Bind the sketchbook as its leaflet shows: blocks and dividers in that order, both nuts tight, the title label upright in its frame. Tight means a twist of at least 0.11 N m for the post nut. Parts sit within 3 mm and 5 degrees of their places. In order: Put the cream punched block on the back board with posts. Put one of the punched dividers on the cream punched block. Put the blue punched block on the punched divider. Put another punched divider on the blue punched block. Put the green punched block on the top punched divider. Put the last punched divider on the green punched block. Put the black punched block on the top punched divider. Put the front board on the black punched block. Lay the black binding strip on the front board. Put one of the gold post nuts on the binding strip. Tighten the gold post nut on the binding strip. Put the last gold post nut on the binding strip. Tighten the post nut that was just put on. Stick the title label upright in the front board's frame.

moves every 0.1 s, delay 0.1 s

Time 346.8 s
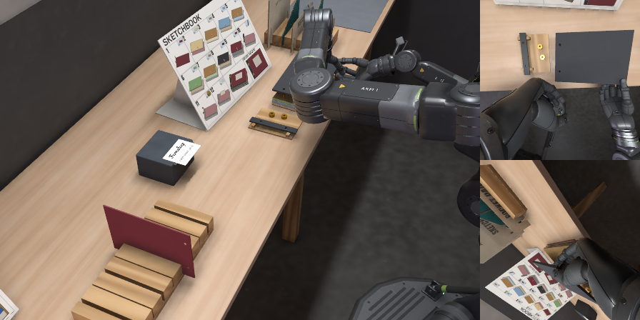C541 R576737629404481522486596524002t516537625i522553625m504553625r487550621l472551609e684730561 L567720584575562524563423502024t515473624i521434626m504433625r487433622l473432609e539675494

hold
R500498499
hold
Rt501532484i498481491m500497499r502493496
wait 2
R501499499500499501500
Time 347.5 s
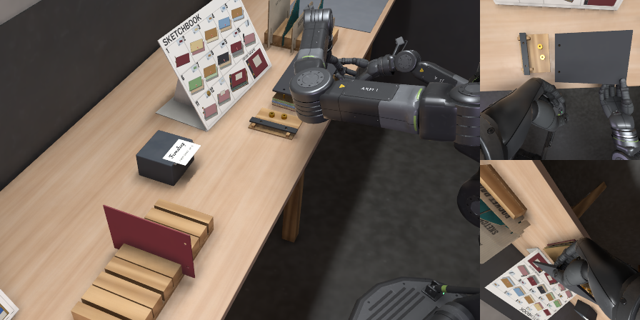C541 R576737629404481522486596524002t515537624i520553625m504553625r487550621l472551609e684730561 L567720584575562524563423502024t515473624i521434626m504433625r487433622l473432609e539675494

R501500499r501495497
R501502499
R500502499
R500503499
R500502499
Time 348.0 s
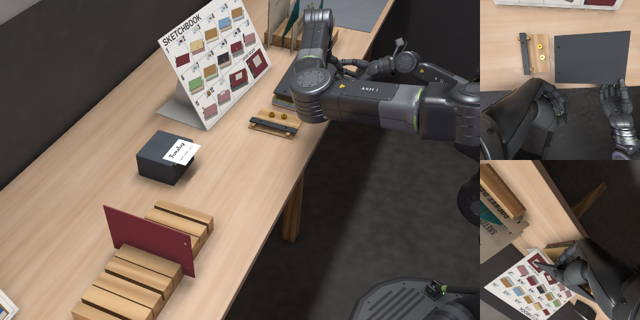C541 R576738629404480521486596524002t515537624i519554625m504553625r487551621l472551609e684730561 L567720584575562524563423502024t515473624i521434626m504433625r487433622l473432609e539675494

R501503499
R501502499
R501501499
hold
Rr501496498
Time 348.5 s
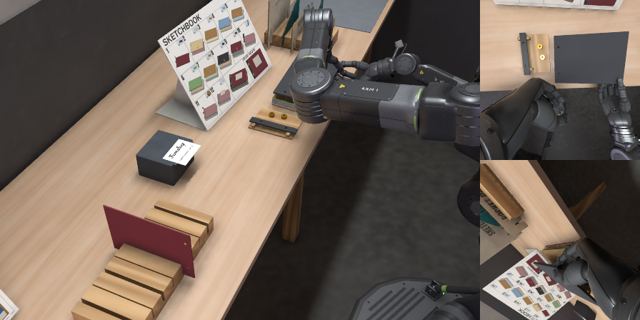C541 R576740629404480521486596524002t515537624i519554625m504553625r488550621l472551609e684730561 L567720584575562524563423502024t515473624i521434626m504433625r487433622l473432609e539675494

hold
R500499499
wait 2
R500496499
R500492499
R500489499
R501490499
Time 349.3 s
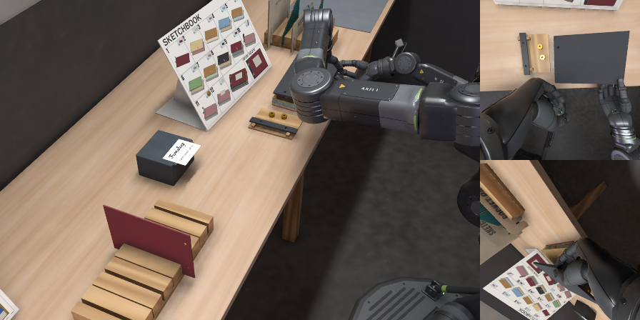C541 R576738629404480521486596524002t515537624i519554625m504553625r488551621l472551609e684730561 L567720584575562524563423502024t515473624i521434626m504433625r487433622l473432609e539675494

R501493499 L501498499
hold
hold
hold
hold
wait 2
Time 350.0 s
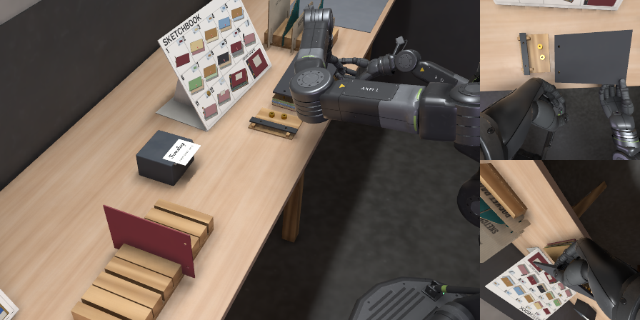C541 R576737629404480521486596524002t514537624i519554625m504554625r488552621l472551609e684730561 L567720584575562524563423502024t515473624i521434626m504433625r487433622l473432609e539674494

R501496499t503532484r501496498
R501495499
R501497500499501501500
R500500500498501501500
R500501500498501501500
hold
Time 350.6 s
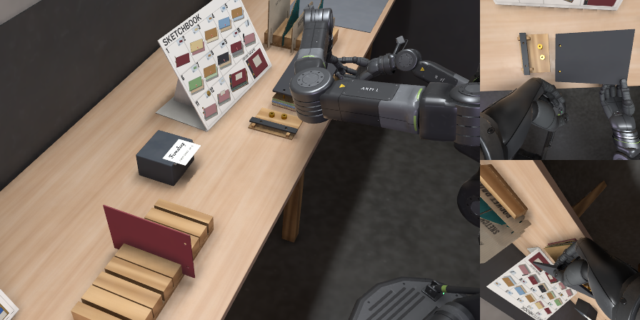C541 R576736629405480522486596523002t514537624i519554625m504554625r488552621l472551609e684730561 L567720584575562524563423502024t515473624i521434626m504433625r487433622l473432609e539674494

hold
R501499499
hold
Rt504532485m500495498r500496498
hold
